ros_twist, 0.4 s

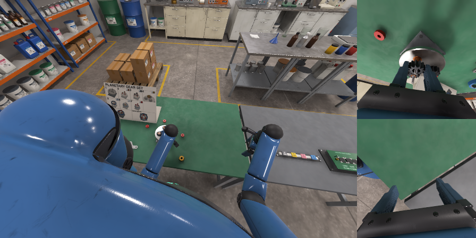R 561 -170 150, 6 6 -100, 100 -2 6, 94. L 405 325 96, 27 38 -89, -81 59 0, 39. Base. Camera 92 38 847, 50 31 -81, 53 -85 0

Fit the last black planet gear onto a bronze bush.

right_twist: {linear: {x: 0.000, y: 0.000, z: 0.000}, angular: {x: 0.00, y: 0.00, z: 0.00}}
right_gripper: {position: 0.094}
left_twist: {linear: {x: 0.000, y: 0.000, z: -0.007}, angular: {x: -0.04, y: 0.02, z: 0.00}}
left_gripper: {position: 0.034}
cmd_vel: {linear: {x: 0.000, y: 0.000}, angular: {z: 0.000}}
